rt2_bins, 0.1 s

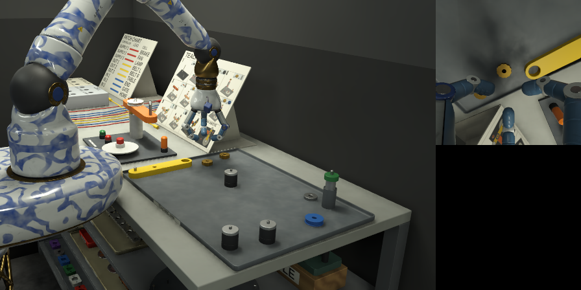R 517 138 83, -1 0 -100, -58 81 1, 42, tips 0 -29 133, 25 14 133, -25 14 133. Base. Camera -82 -987 499, 47 82 -32, 87 -49 3

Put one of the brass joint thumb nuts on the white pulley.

0 129 126 119 128 128 132 179 128 128 128 128 128 128 128 128 128 128 128 128
